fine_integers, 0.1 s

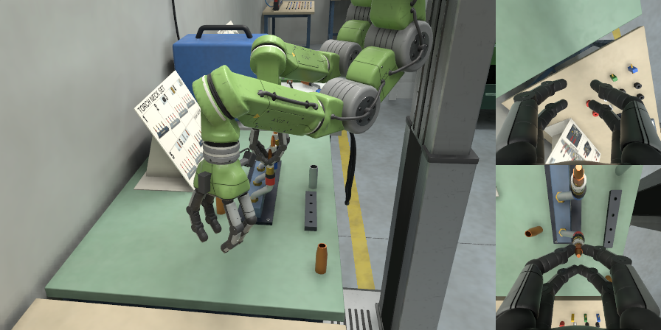R 316 129 185, 0 0 -100, -100 -2 0, 6, tips 19 -10 146, 18 11 146, -18 4 146, -18 -6 146. L 370 486 201, 4 7 -100, -86 50 0, 34, tips 18 25 147, 18 -25 146, -18 -25 146, -18 25 146. Base. Camera 230 1089 652, 13 -88 -45, -99 -13 -3
31629,12886,18481,22413,-21926,6,563,1882,-1018,14572,1842,1144,14564,-1842,371,14591,-1842,-649,14565,37046,48554,20096,-15300,26608,581,3438,1835,2520,14657,1842,-2519,14627,-1842,-2498,14633,-1842,2481,14636,0,0,0

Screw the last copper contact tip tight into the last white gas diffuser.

31989,12851,18532,19922,-24264,-20,0,1858,487,13839,1842,-1087,13482,-1842,-1867,13298,-1842,1545,13360,37026,48582,20081,-15300,26608,577,3436,1835,2545,14653,1842,-2509,14632,-1842,-2422,14625,-1842,2425,14629,-1,8,4
